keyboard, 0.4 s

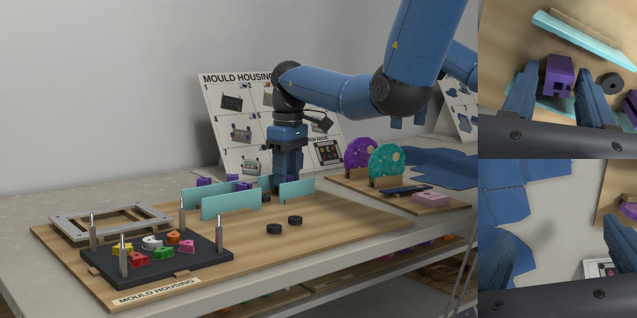R 444 204 1402, 0 100 0, -77 0 -63, 94. L 107 299 1164, 0 100 0, -63 0 -77, 40. Base. Camera 345, 0 21 98, 100 -1 0

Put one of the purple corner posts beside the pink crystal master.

L> x40
